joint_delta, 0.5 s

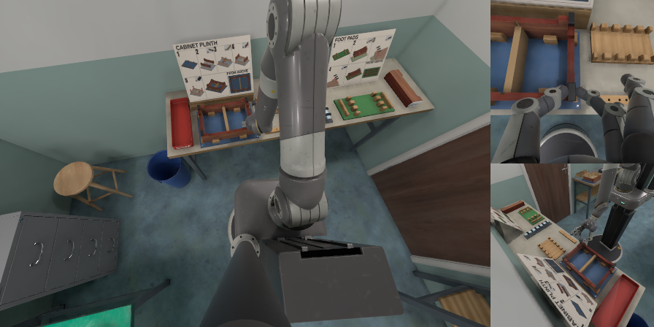R joints -8 37 2 137 18 -36 92, 562 72 123, 59 4 -80, 11 -99 3, 11, tips 0 -19 175, 30 95 176, 0 15 178, -30 95 176. Torso joints 880. Base. Camera -3 153 903, 37 -2 -93, -6 -100 0

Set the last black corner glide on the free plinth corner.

R502523502492504483505489t500506498i500500500m500491497r500500500 B500500500
